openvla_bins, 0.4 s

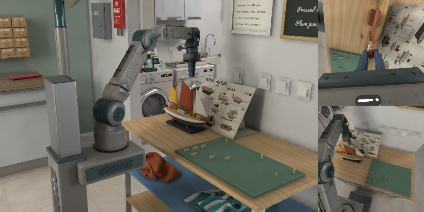R 185 -177 1830, 2 97 25, 61 -21 76, 15. Camera 671, 0 -96 -28

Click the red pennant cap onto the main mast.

128 134 130 128 128 128 0
